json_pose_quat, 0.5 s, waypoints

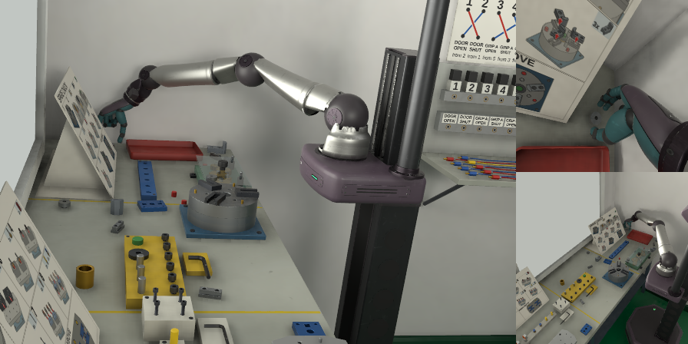R 640 -514 36, 0 0 -100, 95 -30 0, 44, tips 15 17 125, 23 76 125, 6 76 126, -10 40 66, -22 39 60. Base. Camera 741 1627 631, -26 -92 -30, -97 23 11
{"arm": {"position": [0.640, -0.514, 0.036], "rotation": [0.001, -0.806, -0.591, -0.001], "gripper": 0.044, "thumb": [0.015, 0.017, 0.125], "index": [0.023, 0.076, 0.125], "middle": [0.006, 0.076, 0.126], "ring": [-0.010, 0.040, 0.066], "little": [-0.022, 0.039, 0.060]}, "base": [0.000, 0.000, 0.000]}

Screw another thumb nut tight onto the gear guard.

{"arm": {"position": [0.640, -0.516, 0.016], "index": [0.024, 0.076, 0.126], "little": [-0.021, 0.039, 0.060]}}
